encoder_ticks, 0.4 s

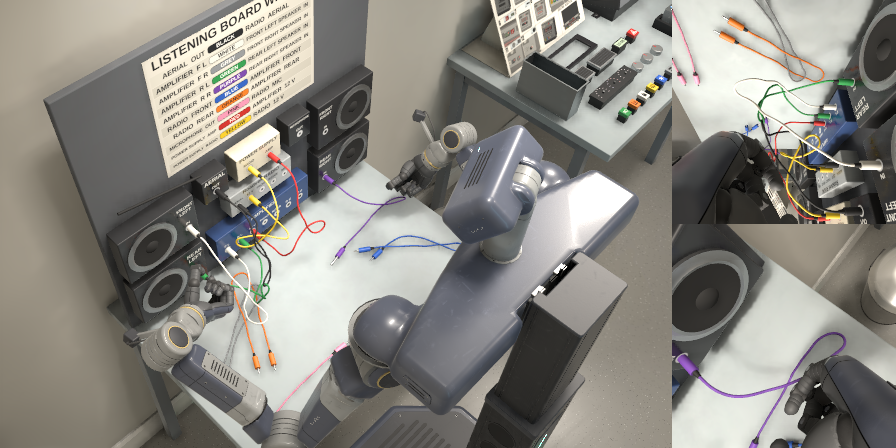R joints 68 29 -50 96 51 -93 82, 482 -266 143, 24 86 -44, 34 -50 -79, 12, tips 17 28 106, 18 66 107, 6 43 74, -10 41 66, -22 39 60. L joints 62 40 -29 95 90 -104 153, 490 272 329, 67 -73 12, 21 35 91, 12, tips 18 -28 106, 18 -67 108, 7 -44 74, -10 -40 66, -21 -39 59. Torso joints 571. Base. Camera -272 718 1571, 42 -45 -79, -71 -70 2
2827,2373,1478,3145,2630,994,2977,12,17,28,106,18,66,107,6,43,74,-10,41,66,-22,39,60,2753,2506,1718,3130,3077,867,3784,12,18,-28,106,18,-67,108,7,-44,74,-10,-40,66,-21,-39,59,571,0,0,2048

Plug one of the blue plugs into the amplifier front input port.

2951,2214,1393,3326,2453,971,2796,12,17,27,107,18,66,107,6,44,74,-10,41,66,-21,39,59,2752,2507,1718,3129,3077,867,3784,12,18,-28,106,18,-67,107,7,-44,74,-10,-40,66,-21,-39,59,571,0,0,2048
